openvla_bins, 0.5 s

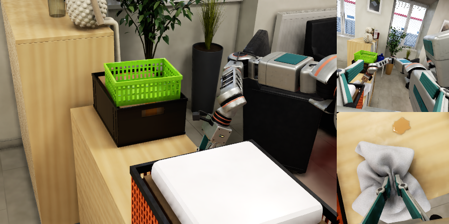R 102 184 1418, -42 85 33, -27 -46 85, 13. L 492 -92 925, -34 -39 86, 94 -12 32, 144. Camera 1662, 4 -88 -47

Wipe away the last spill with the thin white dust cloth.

56 127 134 127 133 137 14 128 128 128 128 128 128 255
